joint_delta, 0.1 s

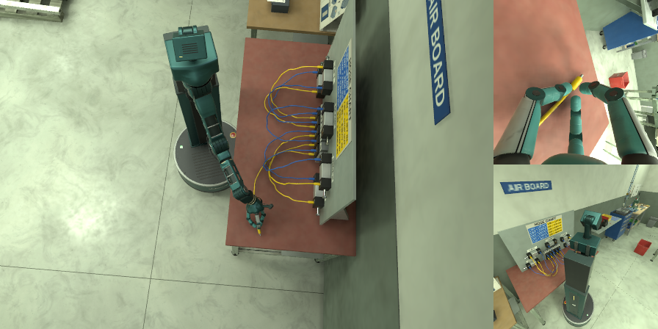R joints -11 30 56 34 -57 45, 689 145 29, 78 -2 -63, 30 -87 39, 15, tips 0 -16 153, 14 8 152, -14 8 153. Torso joints 721. Base. Camera 973 -48 2122, -29 10 -95, 25 97 3

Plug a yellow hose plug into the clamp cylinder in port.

R501514460510520481501i500500500m500500500 B500500500
